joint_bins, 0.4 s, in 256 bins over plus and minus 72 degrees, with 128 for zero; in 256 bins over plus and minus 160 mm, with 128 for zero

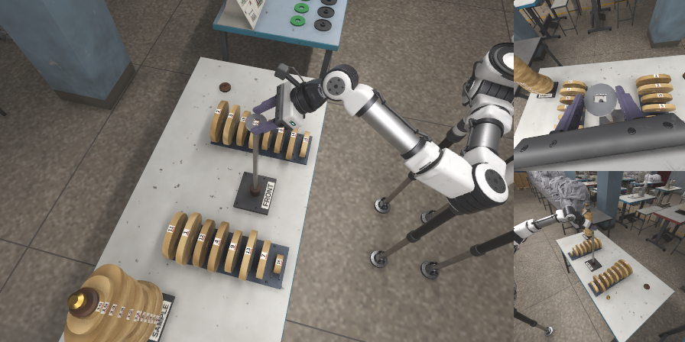R joints -81 95 71 104 -70 -66 142, 823 265 442, 75 14 -64, 18 -98 0, 55. Torso joints 673. Base. Camera 706 735 1057, 12 -47 -88, -97 -25 1

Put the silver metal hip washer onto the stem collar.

128 126 130 129 131 129 128 104 128 128 128 128
